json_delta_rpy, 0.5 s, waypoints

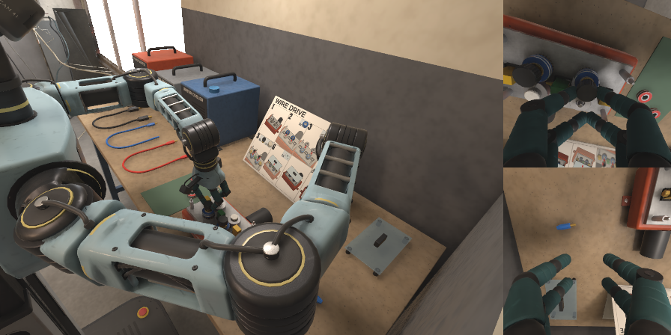R 499 -364 1001, 0 1 -100, -3 100 1, 40, tips 19 -28 131, 19 28 131, -19 28 131, -19 -28 131. L 384 -92 943, 14 4 -99, -26 96 0, 18, tips 18 17 130, 19 -18 131, -19 -5 127, -19 5 127. Base. Camera 92 -562 1456, 55 60 -58, 76 -65 6

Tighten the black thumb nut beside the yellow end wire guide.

{"right": {"position": {"x": -0.4, "y": 0.2, "z": 0.6}, "rotation": {"roll": -0.2, "pitch": -0.1, "yaw": 0.2}, "thumb": {"thumb_x": 0.0, "thumb_y": -0.1, "thumb_z": 0.3}, "index": {"index_x": 0.0, "index_y": 0.3, "index_z": 0.0}, "middle": {"middle_x": 0.0, "middle_y": 0.1, "middle_z": 0.2}, "ring": {"ring_x": 0.0, "ring_y": -0.1, "ring_z": -0.1}}, "left": {"position": {"x": -2.0, "y": 0.9, "z": 4.2}, "rotation": {"roll": -0.5, "pitch": 0.4, "yaw": 2.0}, "grip": 0.23, "thumb": {"thumb_x": 0.0, "thumb_y": 4.7, "thumb_z": 0.3}, "index": {"index_x": 0.0, "index_y": -4.6, "index_z": 0.2}, "middle": {"middle_x": 0.0, "middle_y": -4.7, "middle_z": 0.3}, "ring": {"ring_x": 0.0, "ring_y": 4.8, "ring_z": 0.4}}, "base": {"forward": 0.3, "left": 0.1, "turn_left": 0.1}}
